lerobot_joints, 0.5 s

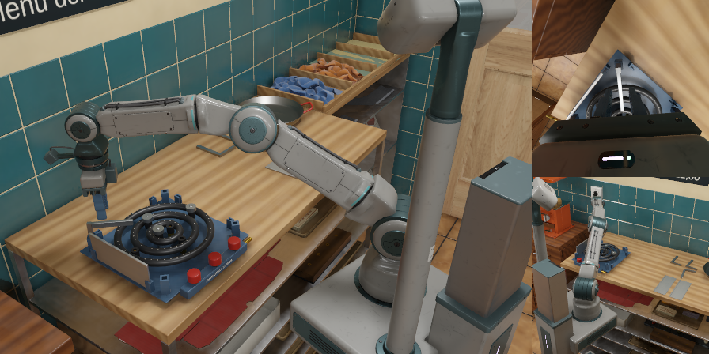R joints -33 53 25 45 -19 85 -8, 561 449 132, 0 0 -100, 85 -53 0, 30. Torso joints 455. Base. Camera -450 825 845, 64 -56 -53, -65 -76 0
{"j1.pos": -32.7, "j2.pos": 52.8, "j3.pos": 24.6, "j4.pos": 44.7, "j5.pos": -19.4, "j6.pos": 85.4, "j7.pos": -8.2, "grip.pos": 27, "t1.pos": 455.0, "forward.pos": 0.0, "left.pos": 0.0, "turn_left.pos": 0.0}

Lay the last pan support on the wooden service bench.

{"j1.pos": -31.0, "j2.pos": 53.5, "j3.pos": 26.9, "j4.pos": 49.7, "j5.pos": -21.6, "j6.pos": 80.6, "j7.pos": -6.5, "grip.pos": 27, "t1.pos": 454.7, "forward.pos": 0.0, "left.pos": 0.0, "turn_left.pos": 0.0}
